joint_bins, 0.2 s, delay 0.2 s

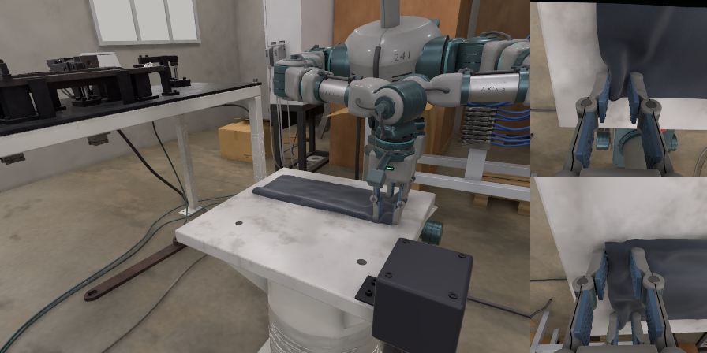R joints 108 -12 -95 57 95 -88 -113, 544 152 677, -8 -3 -100, 4 -100 3, 23. L joints 105 46 -93 130 79 -85 87, 433 143 677, 9 -4 -100, 3 -100 4, 19. Torso joints 114. Base. Camera 1124 296 987, -74 -56 -36, -58 81 -7

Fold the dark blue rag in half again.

128 129 128 131 127 129 129 0 128 127 128 128 128 128 128 0 128 128 128 128
